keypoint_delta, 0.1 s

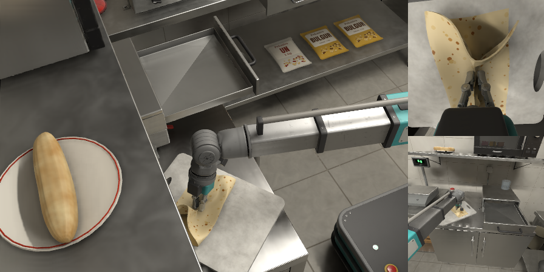R -95 1028 570, -16 95 -27, -84 1 54, 6. Camera 1055, -6 79 61, 100 8 0

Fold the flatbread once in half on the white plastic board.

R497501499533501484472502522
